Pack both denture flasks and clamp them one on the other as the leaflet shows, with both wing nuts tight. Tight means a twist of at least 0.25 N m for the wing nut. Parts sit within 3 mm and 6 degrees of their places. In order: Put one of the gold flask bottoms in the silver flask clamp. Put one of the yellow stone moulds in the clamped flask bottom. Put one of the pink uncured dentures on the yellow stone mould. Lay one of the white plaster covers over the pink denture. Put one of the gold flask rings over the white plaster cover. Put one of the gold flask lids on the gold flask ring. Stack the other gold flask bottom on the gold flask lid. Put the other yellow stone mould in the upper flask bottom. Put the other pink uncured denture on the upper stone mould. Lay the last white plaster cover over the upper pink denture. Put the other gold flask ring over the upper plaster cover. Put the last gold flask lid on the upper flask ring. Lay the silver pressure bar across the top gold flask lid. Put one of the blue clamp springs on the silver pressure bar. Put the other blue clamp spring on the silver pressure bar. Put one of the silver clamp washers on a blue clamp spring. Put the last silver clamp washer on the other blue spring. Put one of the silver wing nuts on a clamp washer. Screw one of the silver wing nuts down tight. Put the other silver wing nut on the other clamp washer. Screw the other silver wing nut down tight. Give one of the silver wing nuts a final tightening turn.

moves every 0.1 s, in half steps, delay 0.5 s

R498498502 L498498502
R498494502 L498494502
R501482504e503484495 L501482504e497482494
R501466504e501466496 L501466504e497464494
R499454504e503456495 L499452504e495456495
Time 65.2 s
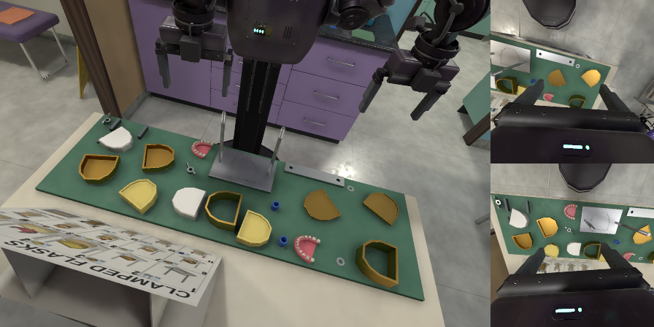C551 R485582364500600500600500492110e444511427 L591582360500600500600500492110e629511424

R499448504e508456497 L499446504e491456495
R500450502e508458497 L498450502e491458495
R500458502e505462495 L500460502e495460495
R498460502e503462495 L500460502e495460495
R498462502e503462495 L498460502e495462495
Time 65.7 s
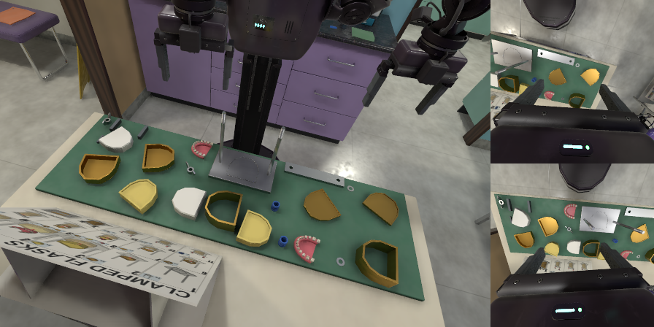C551 R486577364500600500600500492110e444507427 L591576360500600500600500492110e629507424

R498470502e501466494 L498470502e499464492
Re499480492 L499486504e501478492
hold
R500500502
hold
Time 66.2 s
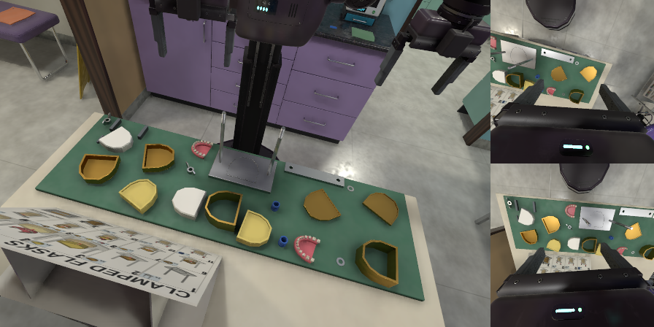C551 R485564364500600500600500492110e445495427 L591564360500600500600500492110e629495425

L500496502
hold
B506504491
R499498504 B517510476
B527515462
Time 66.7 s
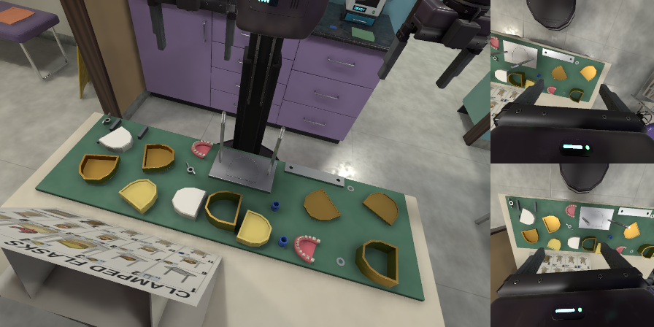C551 R486562364500600500600500492110e444491427 L591561360500600500600500492110e629490424

B532518455
B532517456
B525514465
B513507481
hold
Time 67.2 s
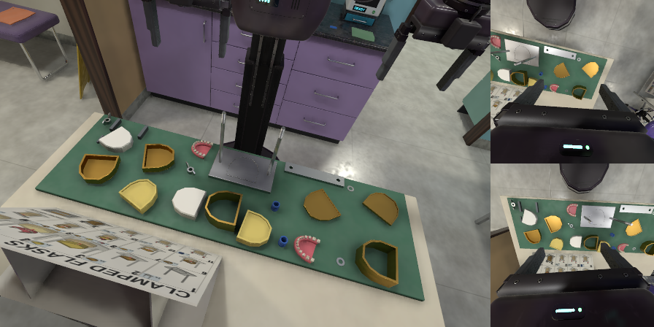C551 R482561363500600499599500488110e444490427 L587560354500600499599500487110e629490418

hold
hold
hold
hold
hold
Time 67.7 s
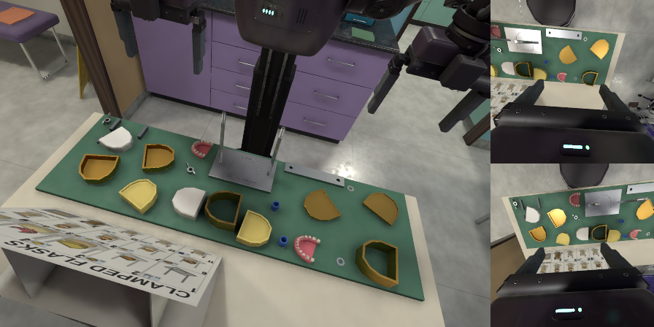C551 R474562354500600501597501475110e443490425 L577562332500600501597500475110e626490391

hold
hold
hold
hold
E506503
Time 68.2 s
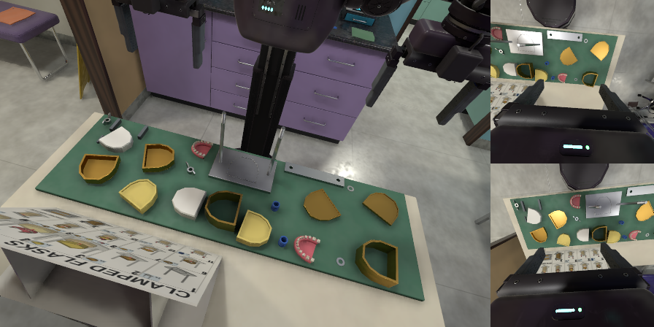C551 R473562356500600500597500476110e443491425 L576561333500600501597500475110e625490391

E517510
E524515
E519512
hold
hold
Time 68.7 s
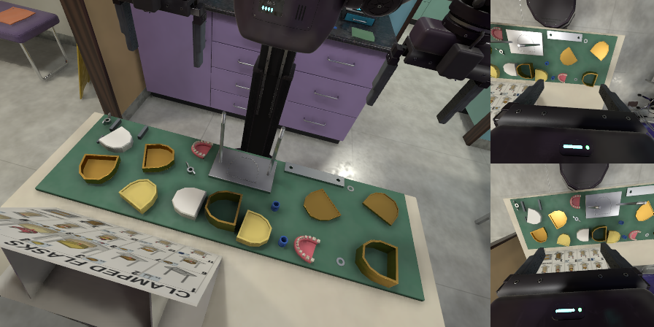C551 R473561357500600500597500476110e443490425 L576561334500600500597500475110e626490391

hold
hold
hold
hold
R499506504500494500495 L498508500500506500470
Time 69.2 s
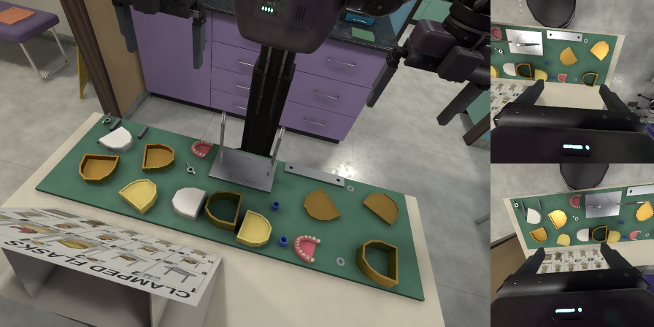C551 R474561356500600500597500476110e443490425 L577561334500600500597500475110e625490391

R496518507500486500500e502498501 L495520495500516500500e487500491
R490534509500474500500e502492510 L490540486500528500500e484502483
R488544509500460500505e496498507 L485556479500540500500e481512474
R484556510500452498500e486510501 L481570474498550500500e479520466
R482566511500446498500 L478578470498558500500e478524460
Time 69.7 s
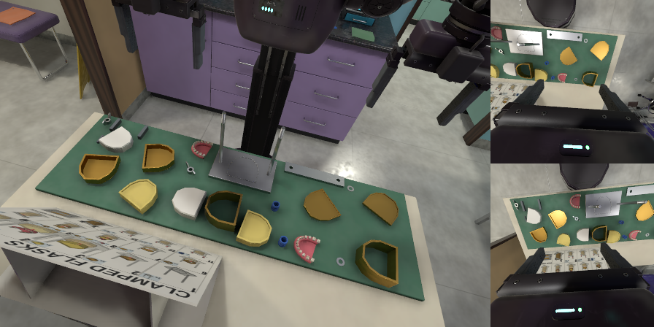C551 R473561356500600500597500476110e443490425 L576561334500600500597500475110e625490391

R481570513498444500500 L478580470500560500500e480540451
R481570513498444500500e470536489 L480580470500558500500e483550448
R483568514500442500500e470542485 L483580471499558502500e483556448
R482568512500442500500e467548483 L480580470499558502500e482560451
R483570514500444500500e467552483 L480582470498558500500e474562453
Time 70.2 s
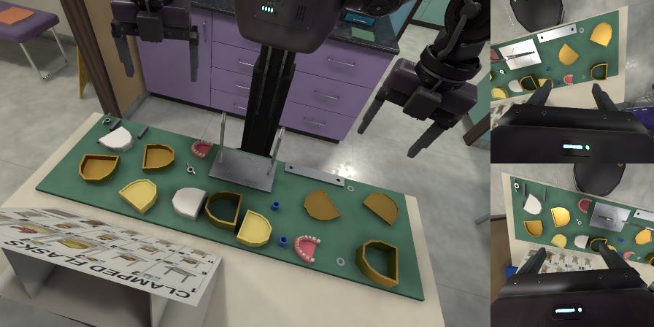C551 R470574358500600501599500511105e441491427 L573576328500600500581500442080e622492386

R483570514500444500500e470552487 L480580470498558500500e471564456
R483568514500444500500e476546487 L480580470498558500500e468564460
R483568514498442500500e479546489 L480580470498560500500e462562464
R482568512498442500500e477550489 L480580470498560500500e458564469
R482568512500444500500e481552490 L480580470498558500500e456570470
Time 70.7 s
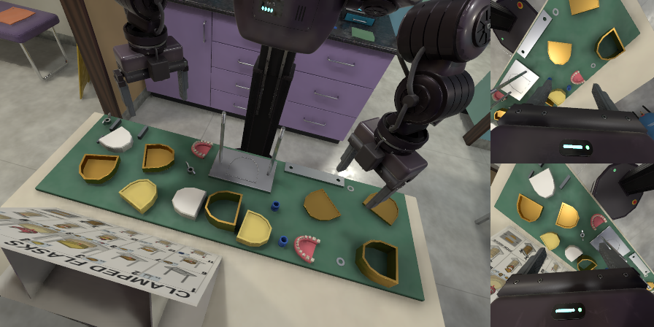C551 R465594361500600500578500562105e433500425 L567600319500600501537501407080e617506373

R482568512500444500500e482554492 L482578476498552500500e455568476
R484568512500444500500e484556494 L487572481498542500500e460560481
R484568512500450500500e488550493 L493554489498526500500e470548489
R488564511498458500500e492546492 L497536497500510500500e482534494
R494548508498474500500e494542493 L500516502
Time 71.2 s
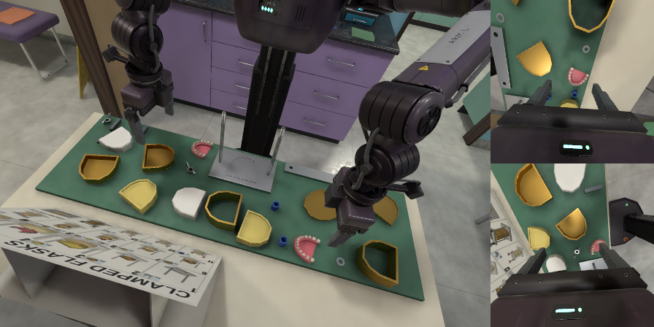C551 R460614364500600500534500594105e425514423 L561623309500600501480501402080e608523363

R499534504500490500500
R500520502 L503498503498500500500
R502512501
R502506501
R500502502
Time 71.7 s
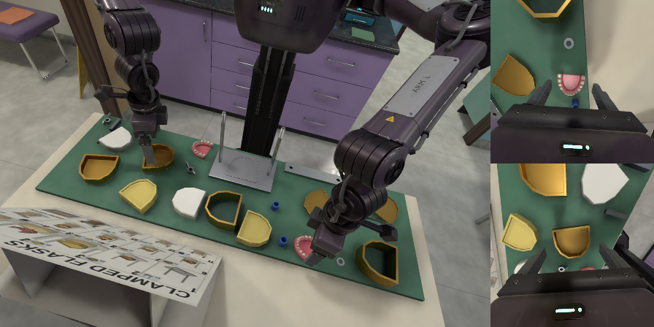C551 R456633367500600500488500599105e421528423 L558639305500600501455501411080e601537359

hold
hold
hold
hold
L503498503
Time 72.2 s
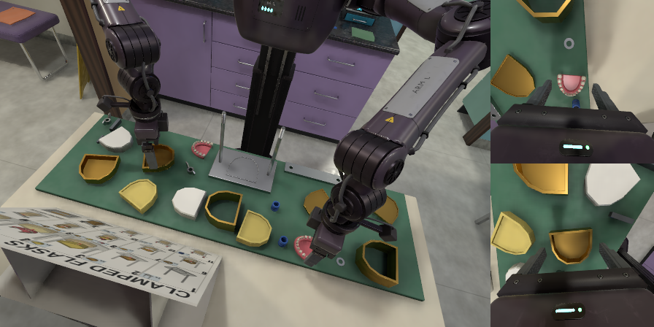C551 R456638367500600500486500599105e420532421 L558639305500600500454500411080e601537359

R503496503 L503496503
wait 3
R500506502
R500514502
R502524501
R502530500
R502526500
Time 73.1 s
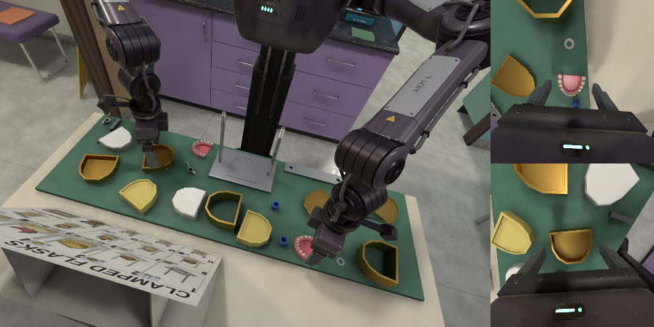C551 R456637367500600500486500599105e420532422 L559638305500600500455500411080e601537359

R502518501498500500469
hold
hold
R500498502
hold
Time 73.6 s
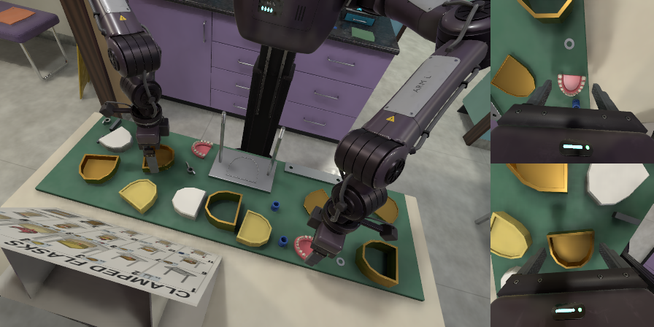C551 R456642367500600500486500599105e421534420 L559638305500600500455500411080e601537359

hold
R500496502
R500482502
R502462501500498500500
R513430501500494500500
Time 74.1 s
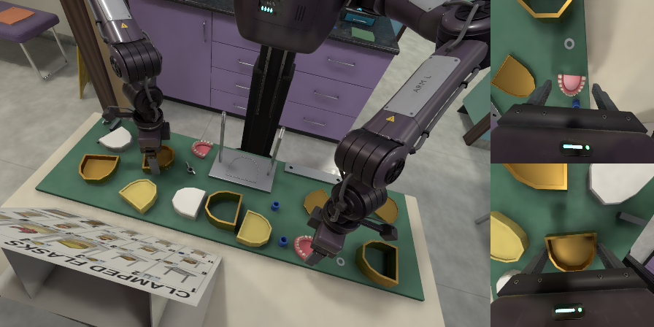C551 R456645367500600500486501599089e421536419 L559638305500600500455500411080e601537359

R523400501500486500500e504454507
R543384498500470500500e514442499
R561380497500456500500e522440490
R571382495500452500500e533440482
R573382495500450500500e545422483 L503500503
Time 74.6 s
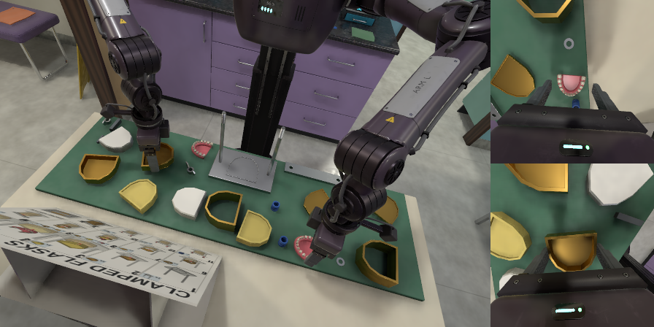C551 R456642367500600500486500599089e421534420 L558638305500600500455500411080e601537359

R573382495500448500500e556412486
R577384496500448500500e564412491
R592400496500446500500e570428483
R606418495500444500500e572454468
R619448492500446500500e579472454
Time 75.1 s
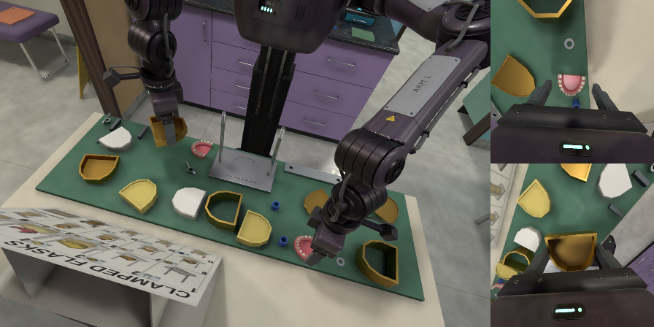C551 R468612366500600500456500590089e424519421 L559638305500600500455500411080e601537359

R627480490500448500500e588482448
R614526493500456500500e581504445
R587564495500466498500e563526446
R545598499500482498500e535546448
R511620502e513560454
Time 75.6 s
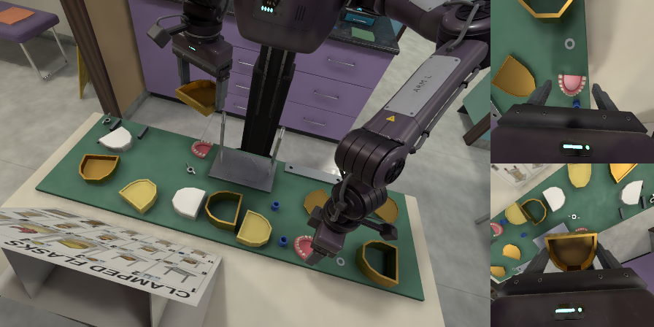C551 R492585364500600500418500557089e441499417 L559638305500600500455500411080e602537359

R495630503e508568457
R492628502e511570460
R495618503e512570464
R497602503e512562472
R497574503e512546481
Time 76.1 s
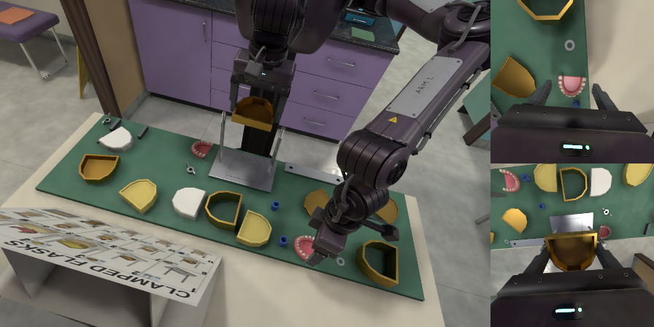C551 R518596361500600501403499524089e460502402 L559638305500600500455500411080e602537359

R495544503e507532488
R495524503e504520493
R497516505e503516495
R499510502e505510497
R499506502e503508497
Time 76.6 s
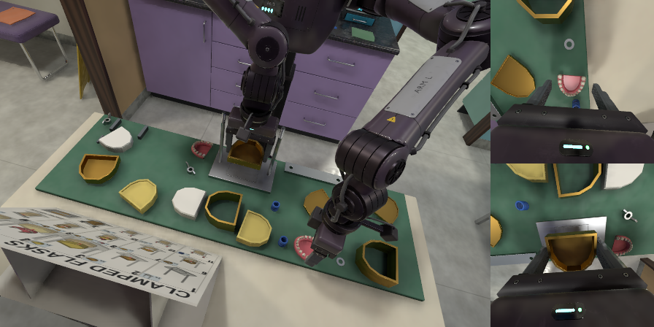C551 R518630361500600501403500524089e463520392 L559638305500600500455500411080e602537359

Re504502499
R499498502
R499496502
hold
hold
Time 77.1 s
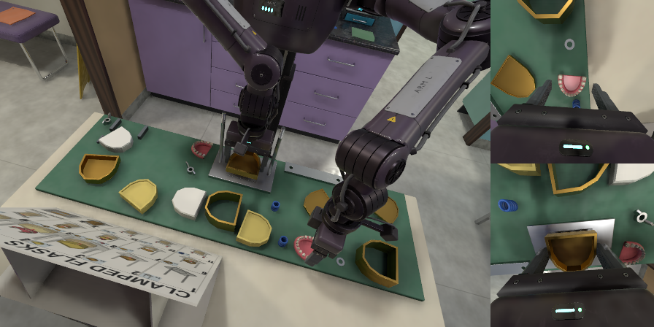C551 R518639361500600500403500524089e464526390 L559638305500600500455500411080e602537359

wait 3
R497496503
hold
R497496503
hold
hold
R499496504
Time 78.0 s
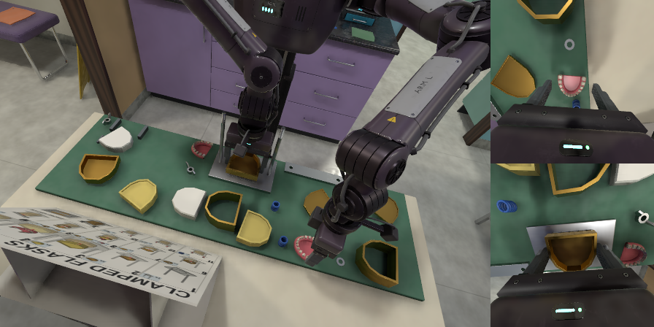C551 R518639361500600500403500524089e465526390 L559638305500600500455500411080e602537359

R501500506
R501502506
R501504506
R501506504
R499506502
R499504502
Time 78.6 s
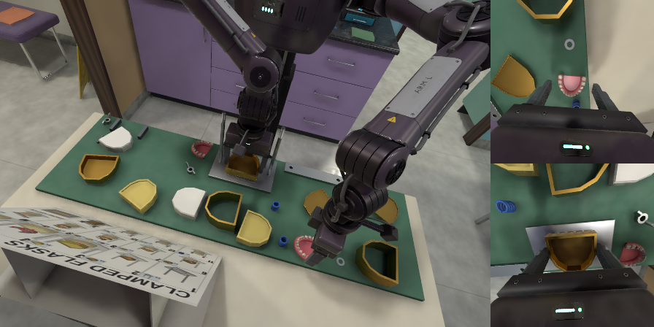C551 R517640361500600500403500524089e464526390 L559638305500600500455500411080e602537359

hold
hold
R499496502500500500500
hold
hold
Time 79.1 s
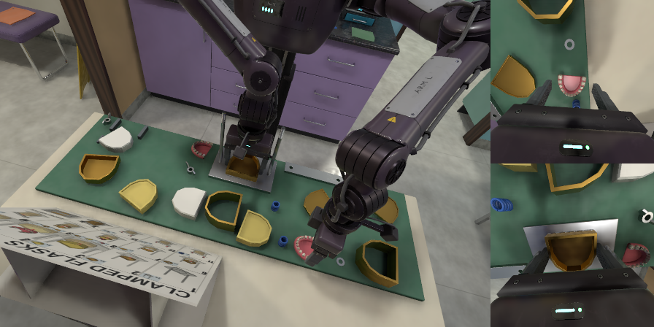C551 R518642362500600501403500524089e465528390 L559638305500600500455500411080e602537359

hold
R499498502500500500514
R499498502500500500507
hold
hold
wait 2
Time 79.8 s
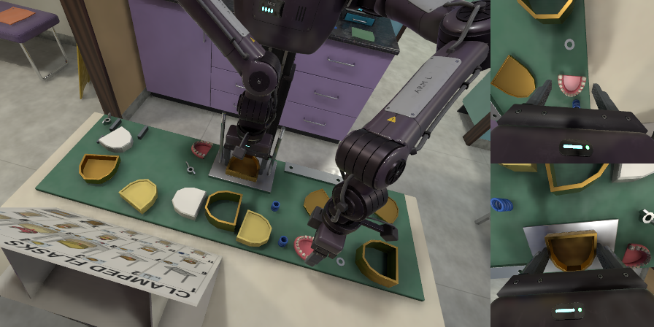C551 R518642362501600500403500524089e464528390 L559638305500600500455500411080e602537359

hold
R499490502
R499476504
R499448504
R499420504
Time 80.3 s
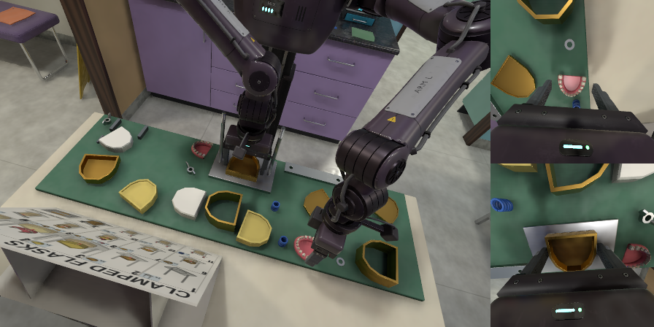C551 R518642362500600500403500524096e464528390 L559638305500600500455500411080e602537359

R501396504
R499380504e489434530
R499374502e492430535
R498374500e494436536
R489380498e494444536
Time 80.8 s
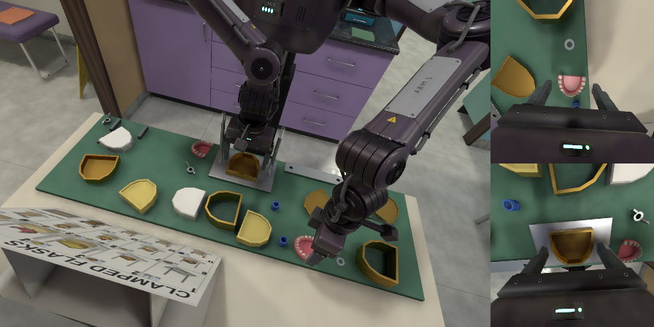C551 R518634362501600500403500524096e463524391 L559638305500600500455500411080e602537359

R476390494500504502503e492452537
R448448480500510500500e479482524
R416518467502514500500
R398558461502516500500
R397568459500516500495
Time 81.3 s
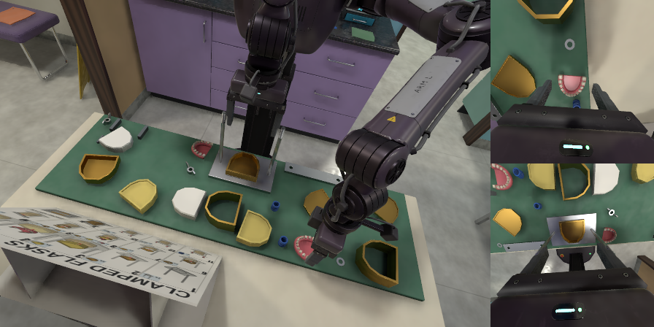C551 R518600362501600500403501524096e459506400 L559638305500600500455500411080e602537359

R402568460498516500500
R405564463498516500500
R405562463498516500506
R403564464498516500500e475554490
R403564464500516500500e476566487
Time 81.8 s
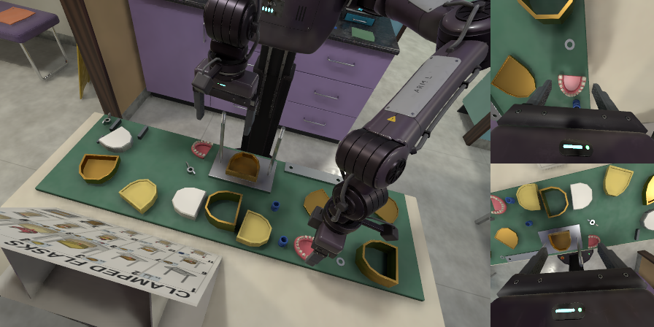C551 R498598353501600501406500535099e450503406 L559638305500600500455500411080e601537359

R403564464500516500500e482568486
R413562465499514502500e494562483
R429558472499510502500e502560481
R459548483498506500500
R486536493498504500500
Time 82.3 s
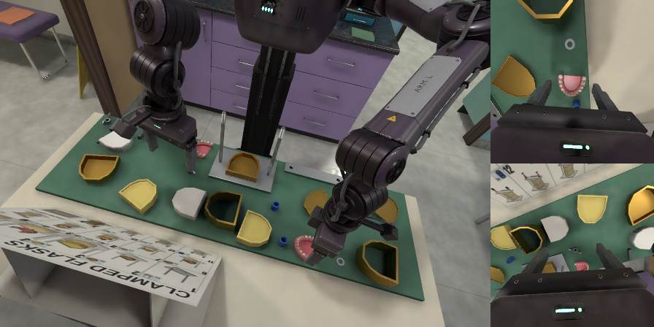C551 R471617343501600500413501549094e441516405 L559638305500600500455500411080e602537359

R500522500
R503512503
R501506504
R500502502
hold
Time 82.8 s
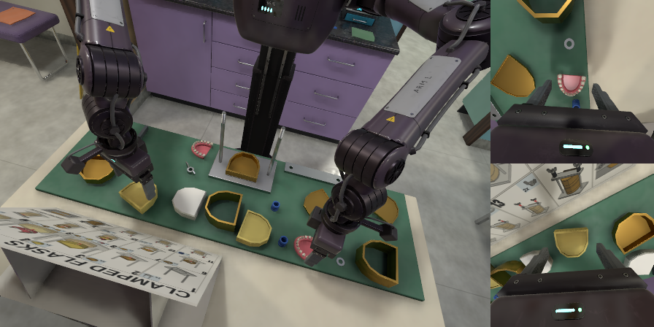C551 R452633335501600501418500558094e438531402 L559638305500600500455500411080e602537359

hold
hold
hold
hold
R503498503
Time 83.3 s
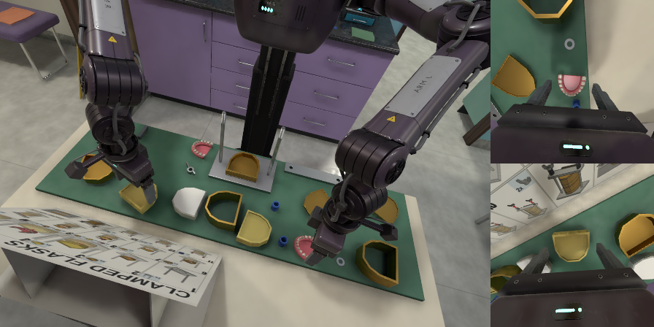C551 R452636335500600500418500558094e438534402 L559638305500600500455500411080e602537359

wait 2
R500510502
R501524504
R503530503
R503526503500500500469
R501514504
R501504504
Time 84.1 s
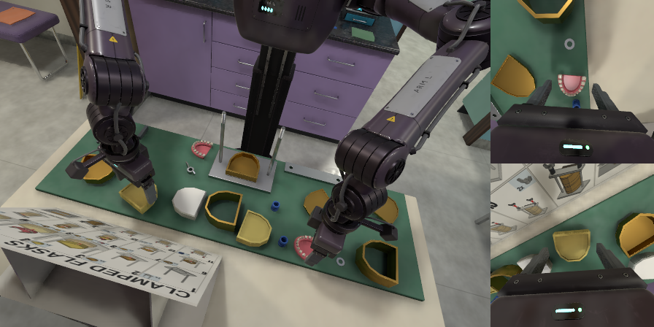C551 R452636335500600500418500558094e438534401 L559638305500600500455500411080e602537359

hold
hold
hold
hold
hold
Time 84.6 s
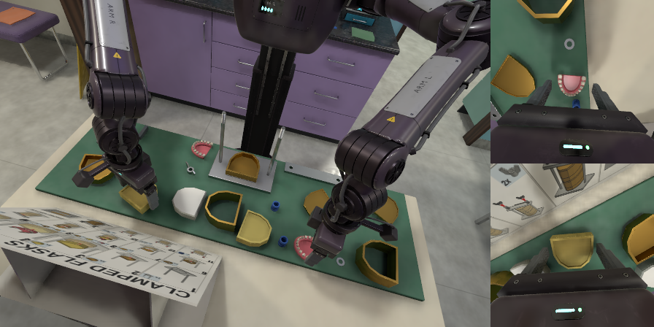C551 R452643335500600500418500558094e439538400 L559638305500600500455500411080e602537359

R500496502
R500484502
R505468505
R522444513500496500500
R542426521500492500500
R565414530500490500500
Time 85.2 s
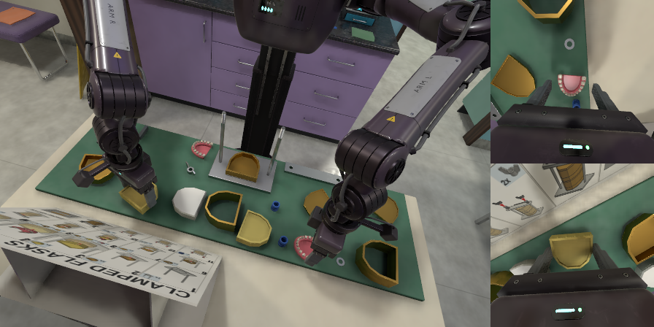C551 R453643335500600500418500558078e439538400 L559638305500600500455500411080e602537359

R579410536500488500500
R583408535500486500500e515448504
R585410535502484500500
R585410535502484500500e533442500
R583410537502486500500e540434503
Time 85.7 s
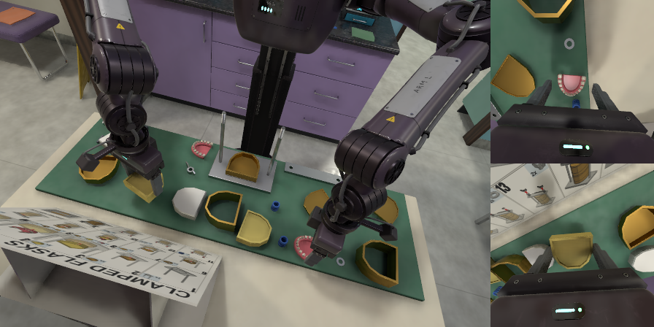C551 R459629337500600500416501555078e437531403 L559638305500600500455500411080e602537359

R585410537500486500500e547428507
R588412538500484500500e554426512
R592420541502484500500e558436509
R597436542502486500500e556456501
R597478544500486500500e548484486
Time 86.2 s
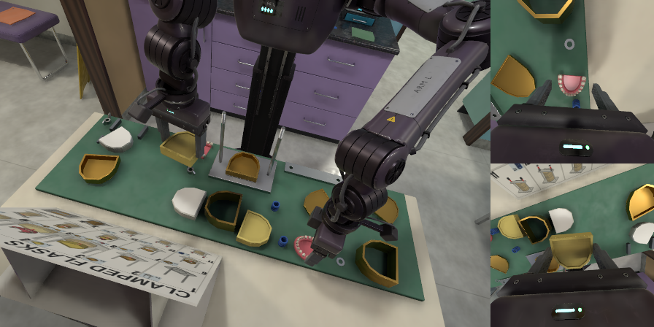C551 R482605346500600500409500542078e440516406 L559638305500600500455500411080e602537359

R590522542500488500500e542508471
R558570527501492498500e529534460
R523606511e512556456
R503622503e503572454
R496622501
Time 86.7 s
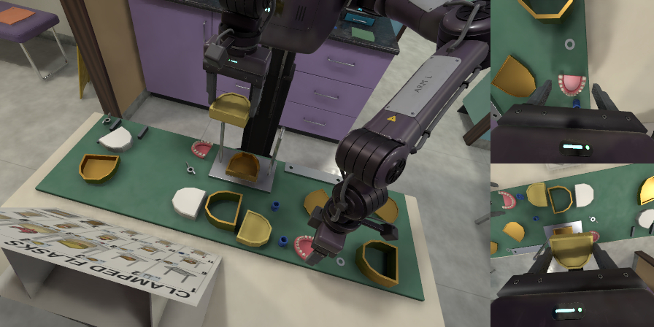C551 R507584357500600500404500529078e453498409 L559638305500600500455500411080e602537359

R497610503498500500500
R497594505
R497566503
R497540503
R497524503
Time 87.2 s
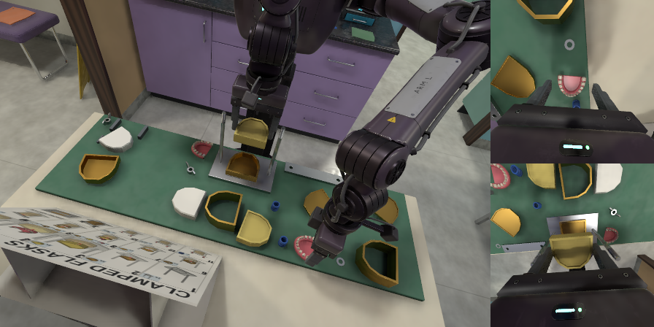C551 R518610361501600501403500524078e460508399 L559639305500600500455500411080e601537359

R499516502
R499510502
R499506502
R499502502
R499500502
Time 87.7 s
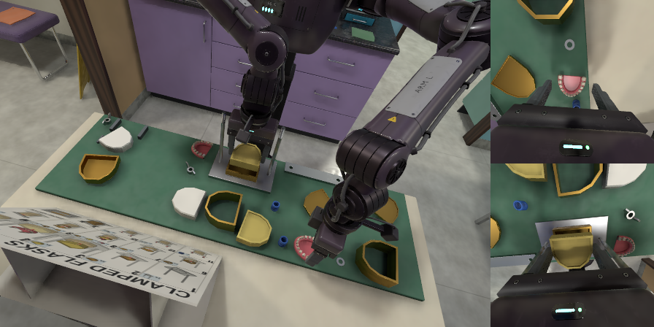C551 R518630362500600500403500524078e462521392 L559638305500600500455500411080e602537359

hold
hold
hold
hold
R497498503
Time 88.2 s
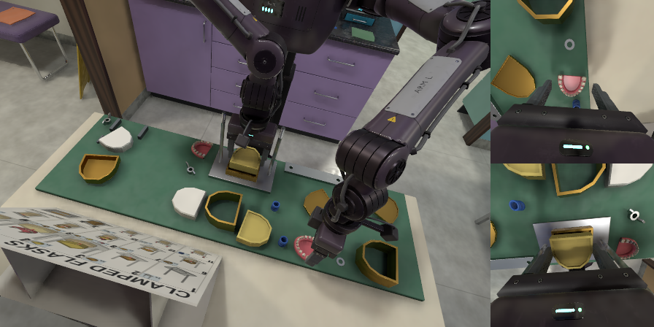C551 R518633361500600500403500524078e462524391 L559638305500600500455500411080e602537359

hold
R497498503
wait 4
R499500504
R497502505
R497506505
R499508502
R500508502
R500506502
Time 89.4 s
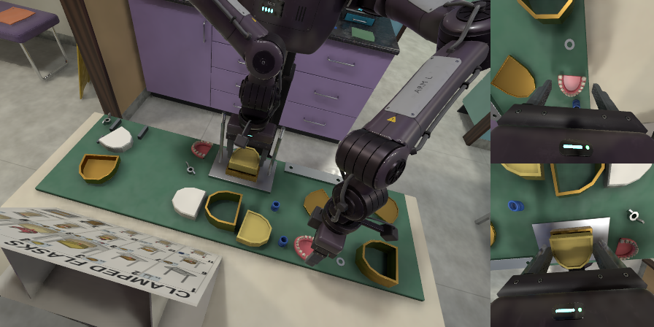C551 R518633361500600500403500524078e462524391 L559638305500600500455500411080e602537359

R499506502
R499508504
R499508504
R499508502
R499508502
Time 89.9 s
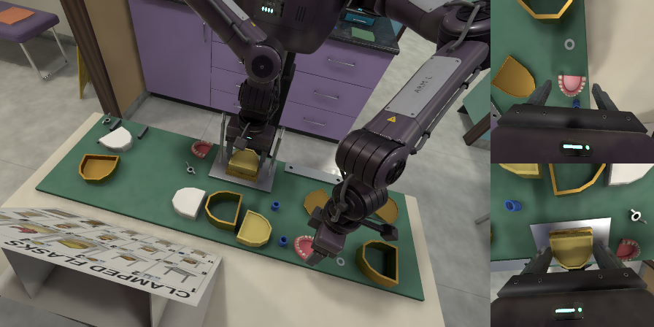C551 R518635362500600500403500524078e462525391 L559638305500600500455500411080e602537359

R499504502
R499502502
hold
hold
R499498502
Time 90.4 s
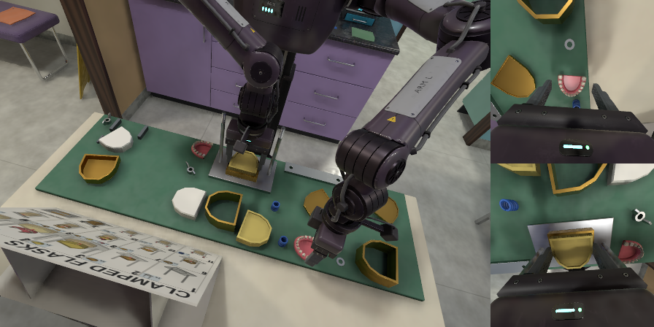C551 R518638362500600500403500524078e462527390 L559638305500600500455500411080e602537359

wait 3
R499500502500500500514 L500504502
R499500502500500500507 L500514502
L499524504
L497530505
L498526507
L498516507500500500469
